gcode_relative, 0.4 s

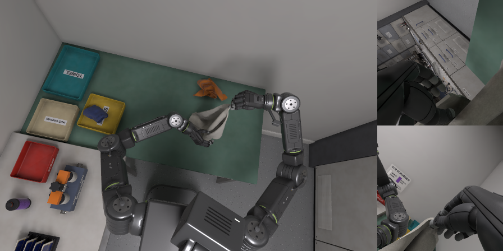R 516 -115 453, -7 64 -76, -3 76 64, 0, tips 17 40 105, 13 51 107, 4 36 104, -11 39 102, -24 40 92. L 449 -76 213, 36 -87 -35, 93 33 16, 30, tips 12 -18 105, 18 -60 106, 4 -61 105, -10 -61 102, -23 -63 92. Base. Camera 156 92 1213, 31 -6 -95, 15 -98 11

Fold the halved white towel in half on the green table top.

T2 G91 G1 X0.0 Y0.0 Z0.0 A0.0 B0.0 C0.0 S23.5
T2 M100 (thumb) -0.3 -5.6 0.7
T2 M100 (index) 0.0 5.3 -0.3
T2 M100 (middle) 0.0 4.3 0.4
T2 M100 (ring) 0.0 2.8 0.0
T2 M100 (little) 0.0 2.8 0.0
